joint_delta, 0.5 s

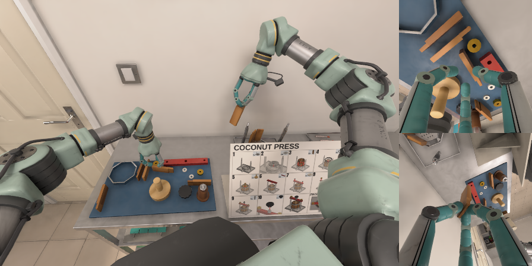R joints 105 59 -86 75 -118 130 48, 510 -406 330, 0 28 -96, -27 92 27, 3, tips 0 -13 146, 4 5 146, -8 5 144. L joints 83 5 -95 66 -122 97 1, 561 -22 89, -1 -2 -100, 85 -52 0, 29, tips 0 23 147, 20 -11 147, -20 -11 146. Torso joints 440. Base. Head -24 41. Camera 104 -37 632, 68 -30 -67, -41 -91 0

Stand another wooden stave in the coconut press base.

R539516423461318550746497t500511495i492491494m507494495 L492489487484494495492500t500500500i500500500m500500500 B500500500
